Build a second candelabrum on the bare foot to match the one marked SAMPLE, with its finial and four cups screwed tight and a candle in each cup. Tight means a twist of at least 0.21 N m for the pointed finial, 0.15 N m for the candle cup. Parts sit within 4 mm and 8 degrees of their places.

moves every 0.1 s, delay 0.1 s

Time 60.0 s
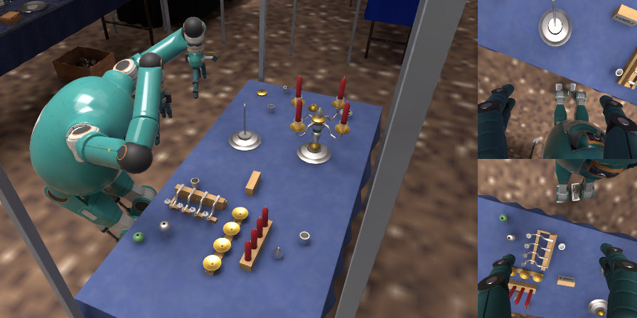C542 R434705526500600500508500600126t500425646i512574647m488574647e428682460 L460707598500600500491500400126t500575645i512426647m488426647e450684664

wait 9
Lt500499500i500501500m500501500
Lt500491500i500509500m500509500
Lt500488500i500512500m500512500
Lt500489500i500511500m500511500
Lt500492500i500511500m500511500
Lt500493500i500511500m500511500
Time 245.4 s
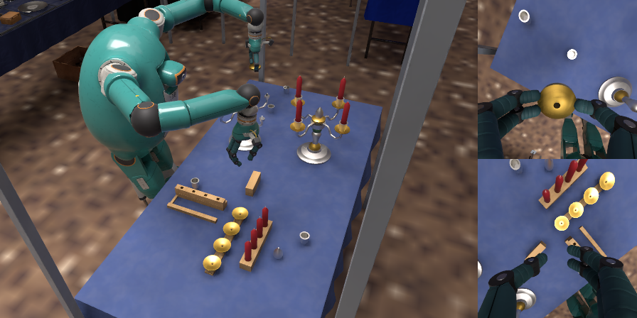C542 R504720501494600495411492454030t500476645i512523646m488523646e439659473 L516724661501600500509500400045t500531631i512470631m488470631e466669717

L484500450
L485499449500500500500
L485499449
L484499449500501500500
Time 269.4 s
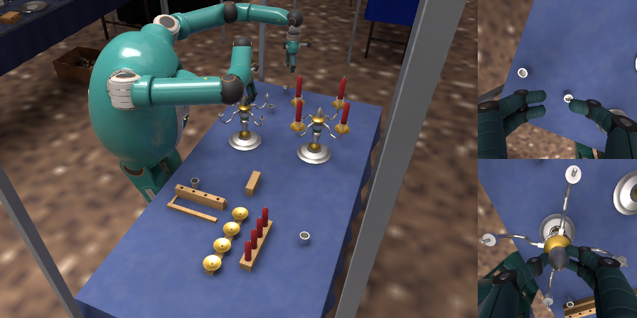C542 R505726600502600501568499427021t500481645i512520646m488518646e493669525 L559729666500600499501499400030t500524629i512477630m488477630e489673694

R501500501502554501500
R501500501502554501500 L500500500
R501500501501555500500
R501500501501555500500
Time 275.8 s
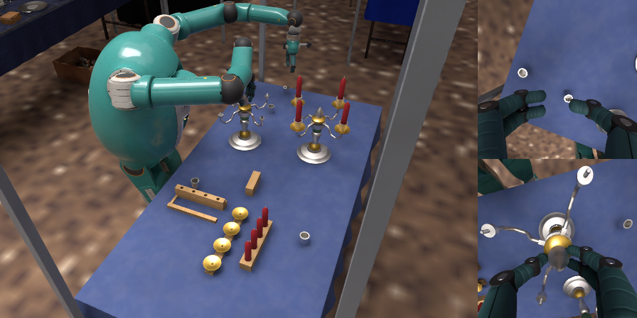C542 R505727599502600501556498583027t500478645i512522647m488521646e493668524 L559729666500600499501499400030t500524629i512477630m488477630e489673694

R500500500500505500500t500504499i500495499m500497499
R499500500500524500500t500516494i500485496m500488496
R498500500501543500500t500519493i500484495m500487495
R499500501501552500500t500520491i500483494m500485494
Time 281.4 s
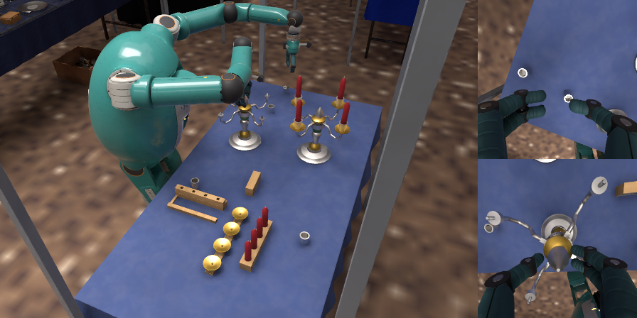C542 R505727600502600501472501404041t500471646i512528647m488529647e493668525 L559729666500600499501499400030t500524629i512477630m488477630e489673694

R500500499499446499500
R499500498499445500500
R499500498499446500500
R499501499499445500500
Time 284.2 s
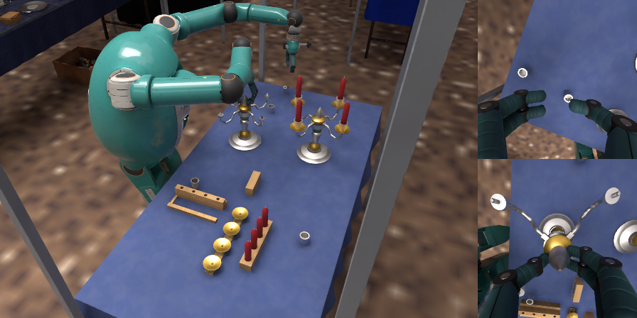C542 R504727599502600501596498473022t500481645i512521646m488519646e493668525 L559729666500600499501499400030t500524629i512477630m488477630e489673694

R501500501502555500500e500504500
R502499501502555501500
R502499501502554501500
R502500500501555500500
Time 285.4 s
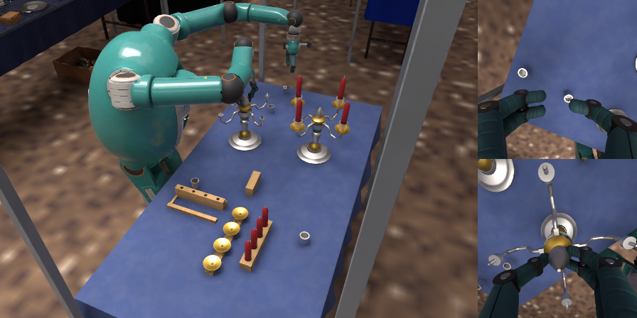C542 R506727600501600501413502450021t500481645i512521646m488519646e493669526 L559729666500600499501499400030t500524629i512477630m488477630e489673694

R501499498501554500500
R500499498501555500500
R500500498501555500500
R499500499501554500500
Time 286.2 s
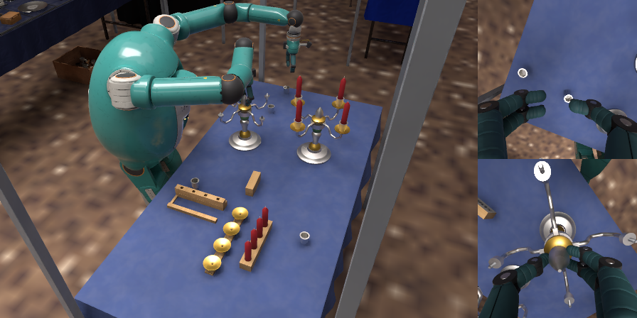C542 R506727599502600501459500591021t500481645i512521646m488519646e492668524 L559729666500600499501499400030t500524629i512477630m488477630e489673694

hold
R499499500500500499500
hold
R499499500500500500500
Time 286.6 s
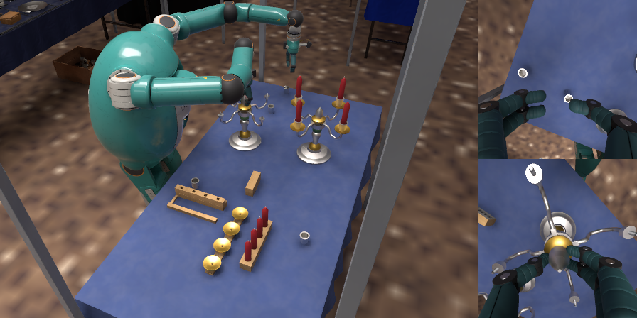C542 R506727599502600501463500593021t500481645i512521646m488518646e493668524 L559729666500600499501499400030t500524629i512477630m488477630e489673694

Rt500516494i500487496m500488496
Rt500501500i500499500m500499500
Rt500499500i500501500m500501500
Rt500498500i500503500m500503500
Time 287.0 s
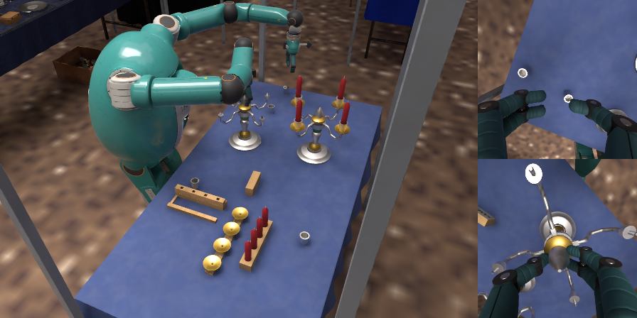C542 R506727599502600501463500593023t500480645i512522646m488519646e492668524 L559729666500600499501499400030t500524629i512477630m488477630e489673694

Rt500497500i500503500m500503500
Rt500493500i500506500m500507500
Rt500492500
Rt500495500i500503500
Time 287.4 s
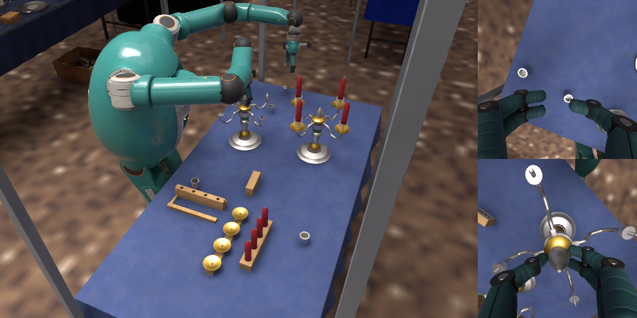C542 R505727599502600501463500593031t500476646i512525646m488523646e492668524 L559729666500600499501499400030t500524629i512477630m488477630e489673694

hold
hold
R501500500500488500500
R501500501499466500500
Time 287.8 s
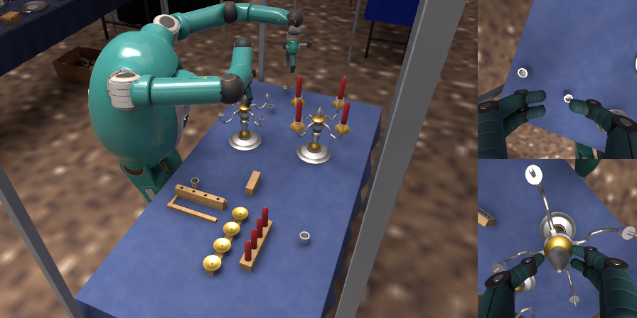C542 R505727599502600501461500592040t500471646i512528646m488528646e492668524 L559729666500600499501499400030t500524629i512477630m488477630e489673694

R500500501499451499500
R500500501499446499500
R501500501499446499500
R500500502499445500500
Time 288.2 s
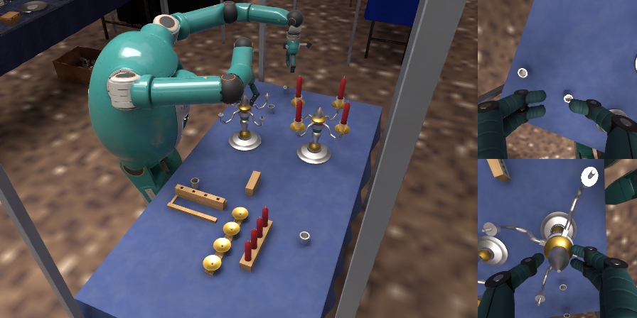C542 R506727599502600501410501544040t500471646i512528646m488528646e493668525 L559729666500600499501499400030t500524629i512477630m488477630e489673694

R499500502499445500500
R499500501499445499500
R499500500499445499500
R499500500499445499500
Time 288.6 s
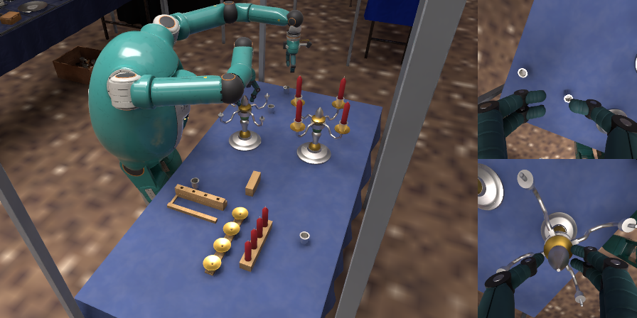C542 R505727600502600501407502464040t500471646i512528646m488528646e493668525 L559729666500600499501499400030t500524629i512477630m488477630e489673694

R499500500499445499500
R499500500499446499500
R499500500499446499500
R498500500499445500500
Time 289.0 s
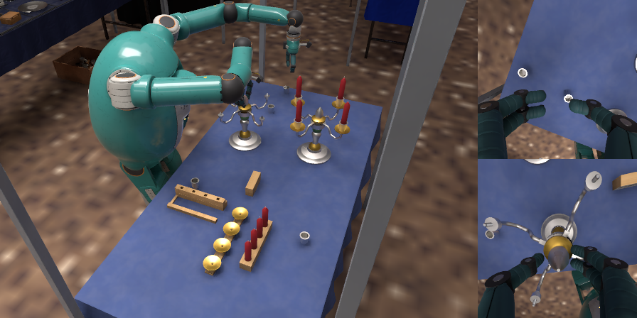C542 R505727600502600501462502407040t500471646i512528646m488528646e492668525 L559729666500600499501499400030t500524629i512477630m488477630e489673694

R498500499498445500500
R499500499499446499500
R500500499499446499500
R500500499499445500500
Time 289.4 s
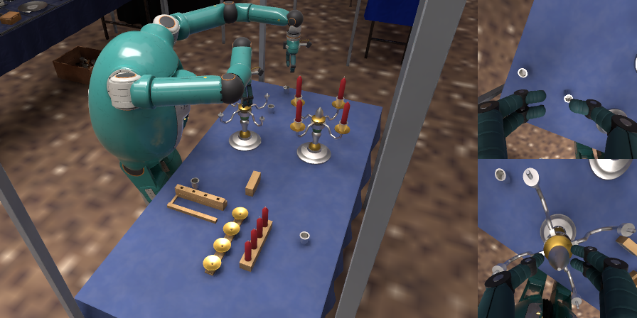C542 R504727600502600501542500409040t500471646i512528646m488528646e492668525 L559729666500600499501499400030t500524629i512477630m488477630e489673694

R500500499499445500500
R500500499499446499500
R500500499499446499500
R501500499499445500500
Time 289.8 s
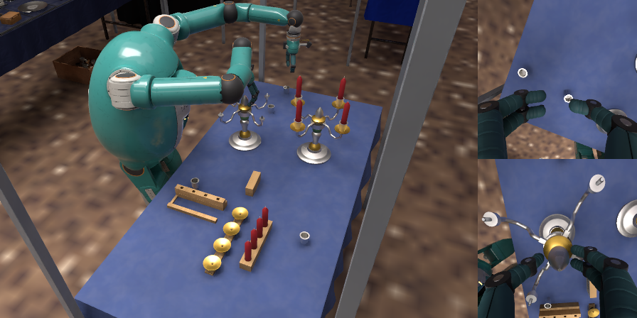C542 R504727599502600501595498469040t500471646i512528646m488528646e492668525 L559729666500600499501499400030t500524629i512477630m488477630e489673694

R501500499499445500500
R501500499499445499500
R501500500499445499500
R501500500499445499500
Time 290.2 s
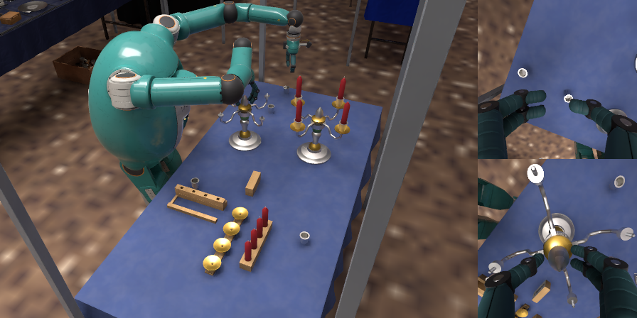C542 R505727599502600501587497549040t500471646i512528646m488528646e492668524 L559729666500600499501499400030t500524629i512477630m488477630e489673694

R500500500499457500500t500505500i500495500m500495500
R500500500499480500500
R500500500t500505500
R500500500500501500500t500505500i500495500m500495500
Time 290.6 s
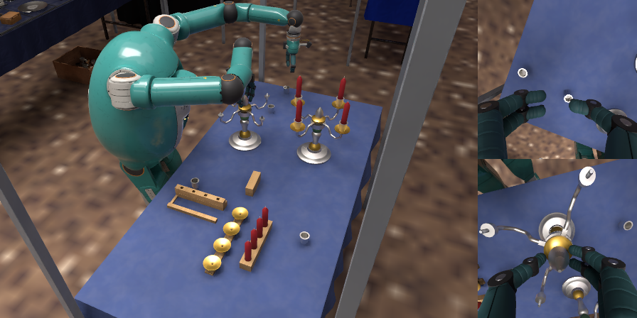C542 R505727599502600501554498584032t500475646i512525646m488524646e492668524 L559729666500600499501499400030t500524629i512477630m488477630e489673694

Rt500505500i500495500m500495500
R500500499500501500500t500505500
R500500499500501500500t500501500i500499500m500499500
R500500500500501500500t500512495i500490497m500491497
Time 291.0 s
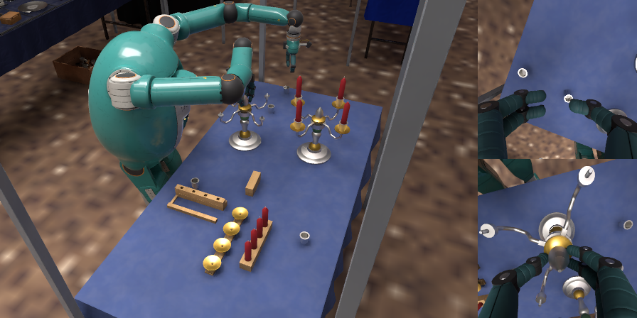C542 R505727599502600501555498583026t500479646i512522647m488521647e492668524 L559729666500600499501499400030t500524629i512477630m488477630e489673694

R500500500500513500500t500524489i500481493m500481493
R500500500501534500500t500531483i500474489m500475489
R499500500501549500500m500477490
R499500500501554501500t500530484i500475489m500477490
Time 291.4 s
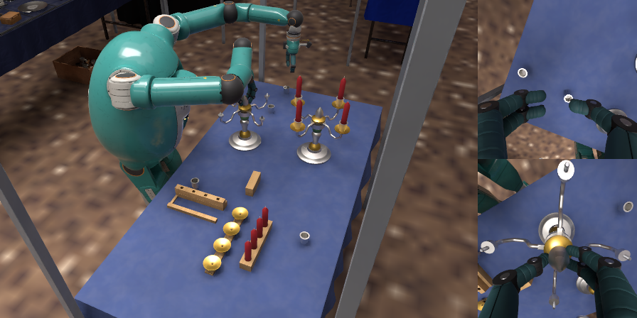C542 R505727599502600501580498560021t500481645i512520646m488519646e492668524 L559729666500600499501499400030t500524629i512477630m488477630e489673694

R499500501501555501500
R500500501501554501500i500474489
R500499501501554500500
R500499501501554500500
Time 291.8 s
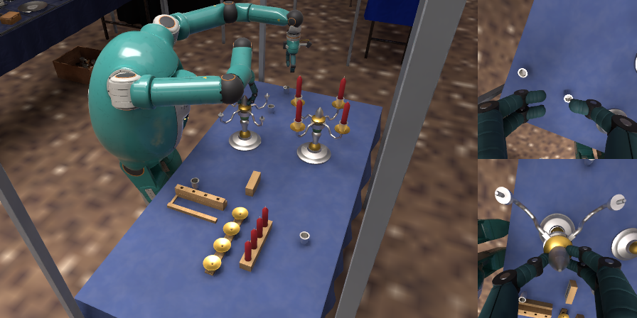C542 R504727599502600501599498483021t500481645i512520646m488518646e492668525 L559729666500600499501499400030t500524629i512477630m488477630e489673694

R500499501501555501500
R501500501502555501500e500504501
R501500501502554500500
R501500501501554500500
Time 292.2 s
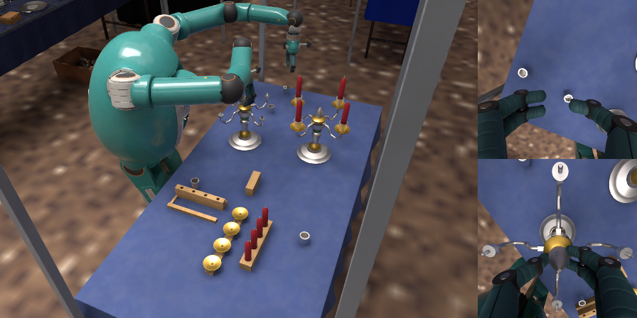C542 R504727600502600501555500417021t500481645i512520646m488518646e492668525 L559728666501600499501499400030t500524629i512477630m488477630e489673694

R502500501501555501500
R502500501502555501500
R502500500502554500500
R502499500502555500500
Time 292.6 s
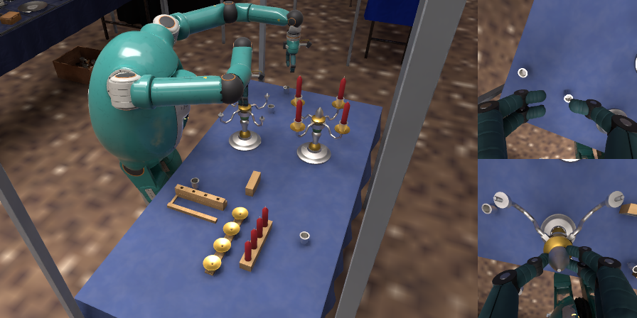C542 R505727600502600501477501403021t500481645i512520646m488518646e492669526 L559729666500600499501499400030t500524629i512477630m488477630e489673694

R502499500501555500500
R502499500501554500500
R502499499502554500500
R502500499502554500500
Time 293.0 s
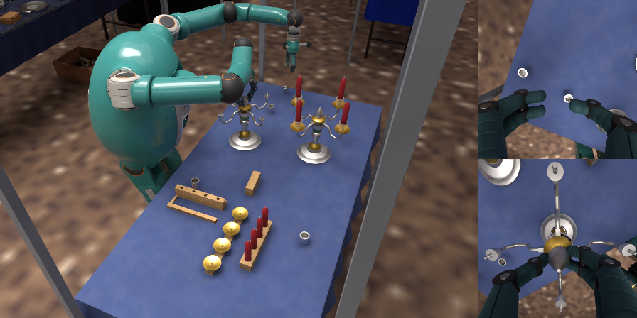C542 R505727600502600500414502450021t500481645i512520646m488518646e492668526 L559729666500600499501499400030t500524629i512477630m488477630e489673694

R502500499502555500500
R501500499501555500500
R501500498501554500500
R500500498501554500500
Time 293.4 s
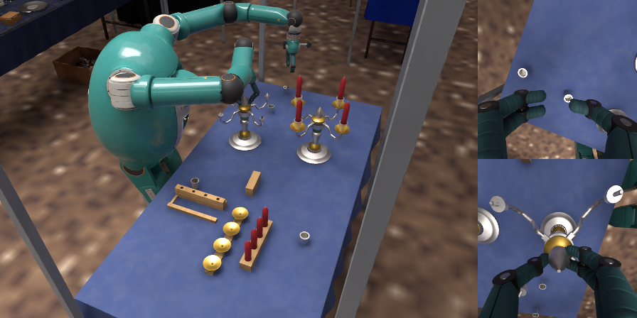C542 R506728599501600501404501529021t500481645i512520646m488518646e492669525 L559729666500600499501499400030t500524629i512477630m488477630e489673694

R500500498501555500500
R499500499501555500500
R499499499501543500500
R500499499500520500500
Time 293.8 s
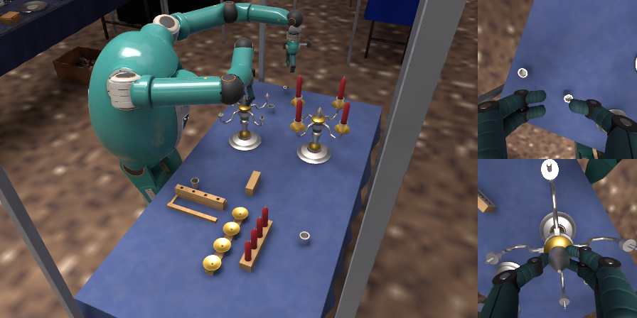C542 R506728599502600501454500589021t500481645i512520646m488518646e492669525 L559729666500600499501499400030t500524629i512477630m488477630e489673694

hold
R500499500
hold
Rt500516493i500486495m500488496
Rt500501500i500499500m500499500
Rt500499500i500501500m500501500
Rt500498500i500503500m500503500
Rt500497500i500503500m500503500
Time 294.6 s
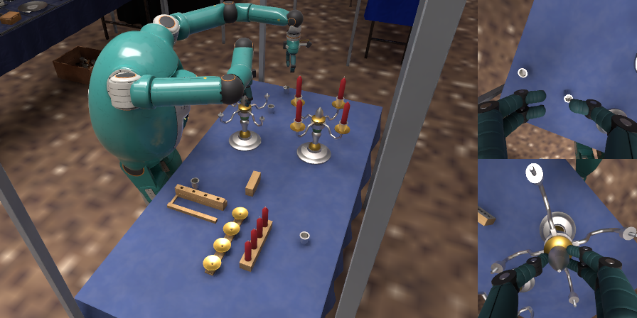C542 R506727599502600501462500593025t500479645i512522647m488520646e492668525 L559729666500600499501499400030t500524629i512477630m488477630e489673694

Rt500493500i500506500m500506500
Rt500493500m500507500
Ri500503500m500505500
hold
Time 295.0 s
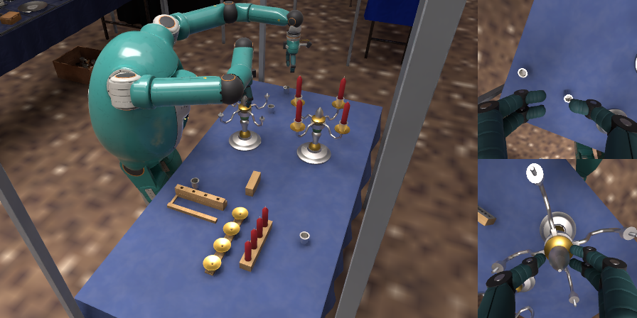C542 R506727599502600501462500593037t500473645i512528647m488526646e492668525 L559729666500600499501499400030t500524629i512477630m488477630e489673694

hold
R500500500500488500500
R500500501499467499500
R500500501499451499500
R500500501499446500500
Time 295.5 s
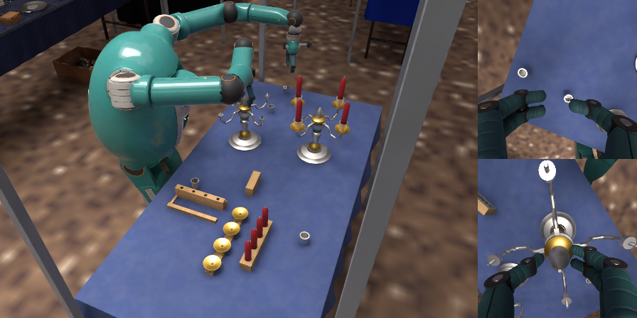C542 R506727599502600501442501582040t500471645i512528647m488528646e492668525 L559729666500600499501499400030t500524629i512477630m488477630e489673694

R501500501499445500500
R500500501499446499500
R500500501499445499500
R499500501499445499500
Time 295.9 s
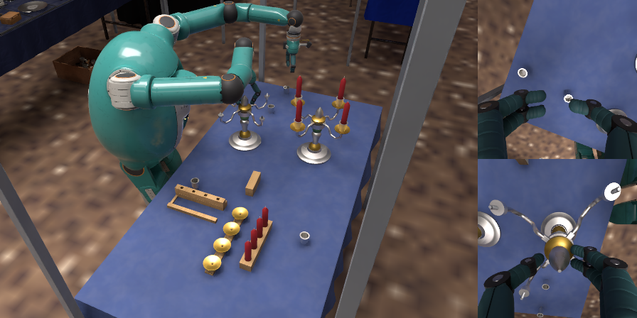C542 R506727599502600501401502514040t500471645i512528647m488528646e492668525 L559729666500600499501499400030t500524629i512477630m488477630e489673694

R499500501499446500500
R499500501499445500500
R499500500499445499500
R499500500499445499500
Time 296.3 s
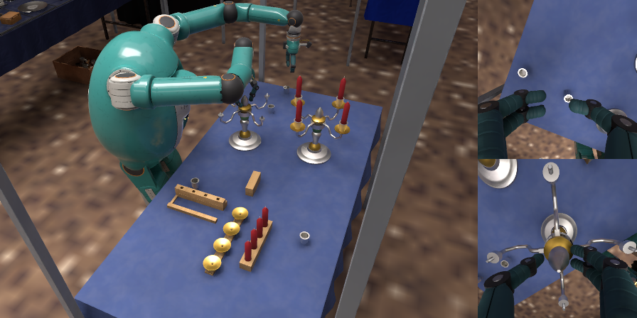C542 R506727600501600501422502437040t500471645i512528647m488528646e492668525 L559729666500600499501499400030t500524629i512477630m488477630e489673694

R499500500499446499500
R499500500499446499500
R499500499499445499500
R499500499499445499500
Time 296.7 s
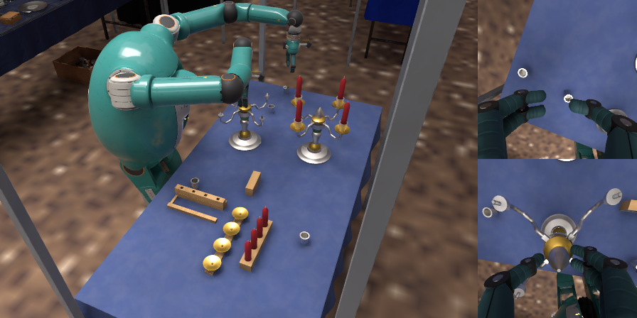C542 R505727600502600501493501400040t500471645i512528647m488528646e492668525 L559729666500600499501499400030t500524629i512477630m488477630e489673694

R499500499499445500500
R499500499498446500500
R500500499499446499500
R500500499499445499500
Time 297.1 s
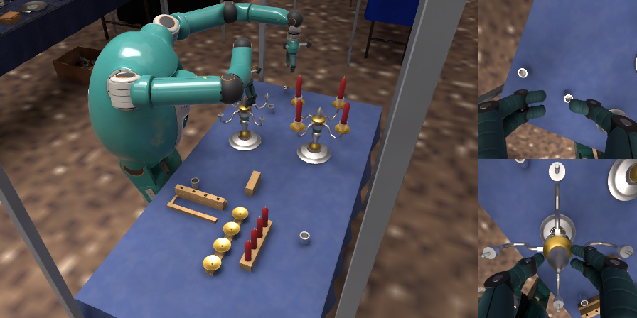C542 R505727599502600501569499427040t500471645i512528647m488528646e492668525 L559729666500600499501499400030t500524629i512477630m488477630e489673694

R500500499499445500500
R500500499499445500500
R501500499499445499500
R501500499499445499500
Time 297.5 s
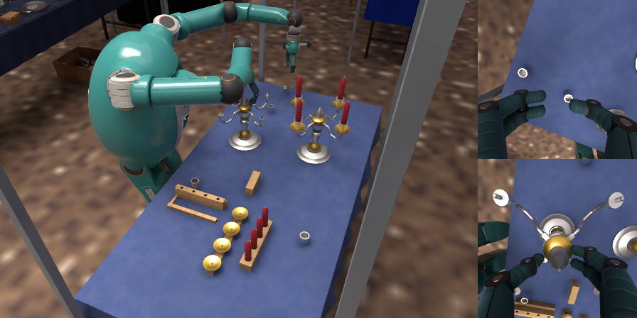C542 R505727599502600501600498500040t500471645i512528647m488528646e492668524 L559729666500600499501499400030t500524629i512477630m488477630e489673694

R501500500499445499500
R501500500499446500500
R501500500499458500500t500504500i500495500m500496500
R500500500499480500500
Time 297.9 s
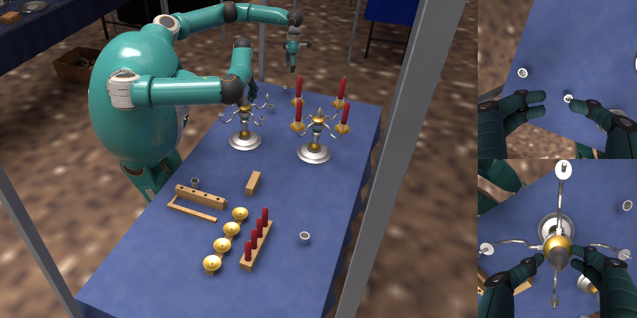C542 R505727599502600501568498573040t500471645i512528647m488528646e492668524 L559729666500600499501499400030t500524629i512477630m488477630e489673694

Rt500504500i500495500m500496500
Rt500504500i500495500m500496500
Rt500504500i500495500m500496500
R500500500500501500500t500504500i500498500m500496500
